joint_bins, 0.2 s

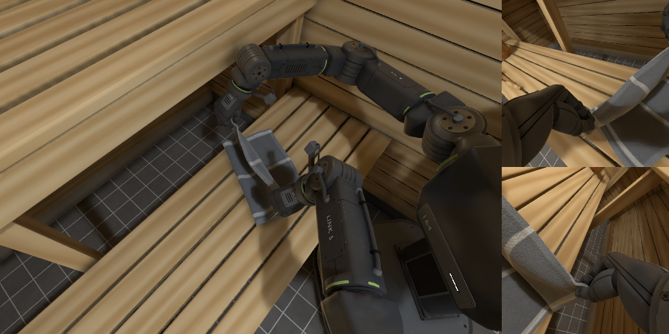R joints 66 72 -55 93 81 -74 -16, 528 -418 169, -8 -23 -97, 85 49 -18, 0, tips 12 30 106, 17 42 105, 3 43 106, -11 38 103, -24 40 92. L joints 103 -2 -98 100 74 -75 128, 409 -176 170, -18 -38 -91, -94 -21 28, 0, tips 11 -32 105, 18 -37 104, 3 -43 106, -11 -38 103, -23 -40 92. Torso joints 347. Camera 520 92 756, -5 -52 -85, -100 8 1

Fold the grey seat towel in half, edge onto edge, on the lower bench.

141 107 119 117 119 136 131 0 128 128 128 128 128 128 128 128 128 128 128 128 128 128 128 149 138 110 127 145 143 123 0 128 128 128 128 128 128 128 128 128 128 128 128 128 128 128 129
